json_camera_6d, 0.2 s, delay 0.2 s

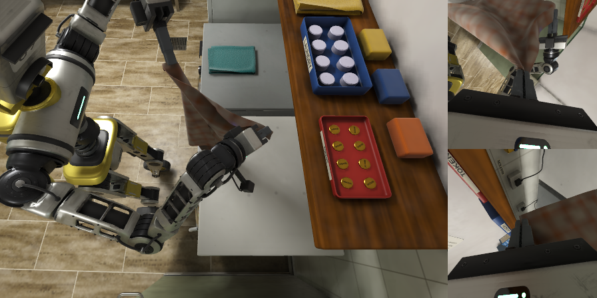R 106 -44 530, 68 -40 62, -49 39 78, 2. L -122 -204 465, 25 90 36, 44 23 -87, 2. Camera 1701, 1 -37 -93
{"right": {"position": [0.106, -0.044, 0.530], "rotation": [0.553, 0.830, -0.068, -0.486, 0.388, 0.783], "gripper": 0.002}, "left": {"position": [-0.122, -0.204, 0.465], "rotation": [0.860, -0.379, 0.341, 0.444, 0.227, -0.867], "gripper": 0.002}}

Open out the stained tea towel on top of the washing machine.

{"right": {"position": [0.125, -0.101, 0.488], "rotation": [0.685, 0.671, -0.283, -0.292, 0.609, 0.738], "gripper": 0.003}, "left": {"position": [-0.135, -0.211, 0.464], "rotation": [0.718, -0.435, 0.543, 0.642, 0.111, -0.759], "gripper": 0.000}}
